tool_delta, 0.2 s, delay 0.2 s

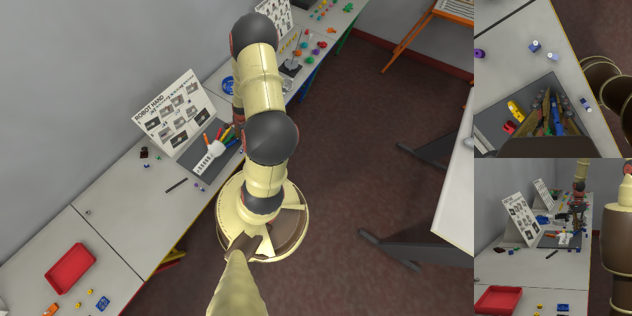R 19 935 552, 0 100 0, 47 0 -88, 14. Camera 974, 0 91 41, 100 0 0

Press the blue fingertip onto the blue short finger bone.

R500501505500500500486
